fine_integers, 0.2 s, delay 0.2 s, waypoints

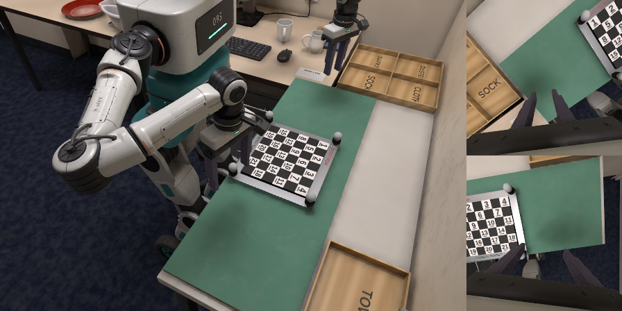R 324 -273 153, 0 1 -100, -30 -95 -1, 100. L 424 326 147, 0 0 -100, -49 -87 0, 40. Base. Camera 586 -760 788, -32 62 -72, 89 45 -1
32425,-27316,15314,-30988,4737,-20,10020,42382,32588,14717,-30362,8020,-22,4030,0,0,0

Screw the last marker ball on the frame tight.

35103,-33918,15394,-31016,4812,-111,10020,42380,32594,14739,-30378,7858,-29,4030,-11,2,-2
